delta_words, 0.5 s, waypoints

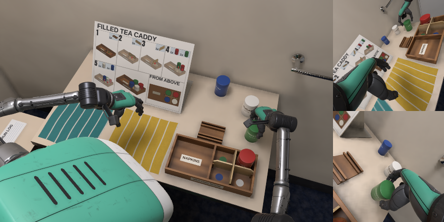R 340 996 612, 0 100 0, -4 0 100, 62, tips 15 8 124, 24 86 126, 6 84 125, -10 40 66, -22 39 60. L -135 889 587, 0 100 1, -79 0 -61, 70, tips 15 -4 125, 24 -89 125, 6 -89 126, -10 -41 66, -22 -39 60. Base. Camera 1072, 0 82 57, 100 0 0

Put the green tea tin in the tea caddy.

R close 23t500508500i500493500m500494500r500500500l501500500 L close 1t500500500i500500500m500500500r500500499l500500500
